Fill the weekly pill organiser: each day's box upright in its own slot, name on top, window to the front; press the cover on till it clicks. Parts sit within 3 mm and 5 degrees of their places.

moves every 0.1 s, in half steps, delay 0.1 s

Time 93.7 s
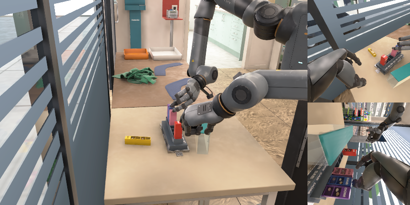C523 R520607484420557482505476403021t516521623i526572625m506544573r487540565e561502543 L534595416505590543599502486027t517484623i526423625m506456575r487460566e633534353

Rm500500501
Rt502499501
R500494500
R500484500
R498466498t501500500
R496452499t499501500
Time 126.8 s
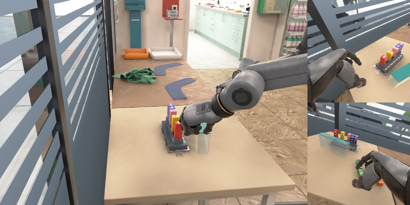C523 R583621520488588453401488504020t517521623i526571625m506544574r487540566e694571573 L533595417505590543599502486027t517484623i526423625m506456575r487460566e630517365

R480502503492564483500e490534437
R481496506493564489500e490528439
R483490508494562493500e489524441
R487486505493560497500e488520445
R489482507494558499500e486516450
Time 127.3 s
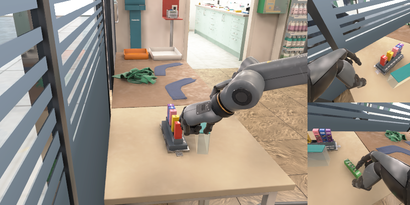C523 R577621521474587458419504559020t517521623i526571625m506544574r487540566e692580556 L533595416505590543599502486027t517484623i526423625m506456575r487460566e630517365

R491480506494552501500e487512454
R493478506495548505500e488510458
R495480505497542507500
R497482505497536507500e491506469
R499482504497530505500
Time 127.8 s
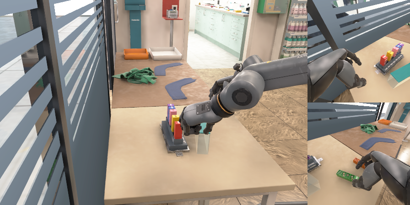C523 R573616523454584471455507589020t517521623i526571625m506544574r487540566e689583543 L533595417505590543599502486027t517484623i526423625m506456575r487460566e630517365

R501486504499524504500
R501490504499516504500e495502489
R500494502498510502500
hold
R500500500
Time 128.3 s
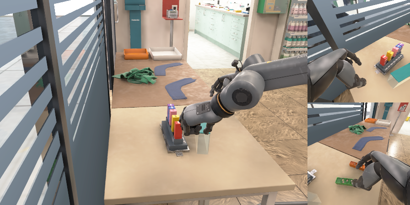C523 R572612524446581479474507596020t517521623i526571625m506544574r487540566e687584539 L533595416505590543599502486027t517484623i526423625m506456575r487460566e630517365

hold
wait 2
R500504500e497500515
R500508500
R502510502e496498517
R502510500
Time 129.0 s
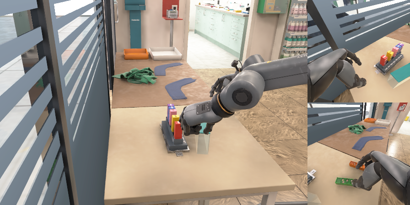C523 R572613524446581479474508596020t517521623i526571625m506544574r487540566e687584541 L533595417505590543599502486027t517484623i526423625m506456575r487460566e630517365

R502512500e499500513
R502512500
R500512500502500500500e497498513
R500510500
R500510502e497498513
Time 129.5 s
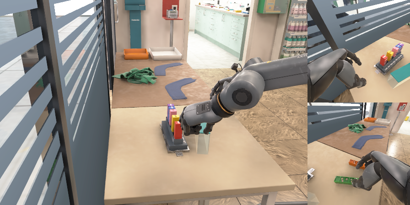C523 R573616524446582480474507596020t517521623i526571625m506544574r487540566e686583544 L533595416505590543599502486027t517484623i526423625m506456575r487460566e630517365

R500510500
R500510500e497500513
R502510500
R502512500e497498515
R500512500
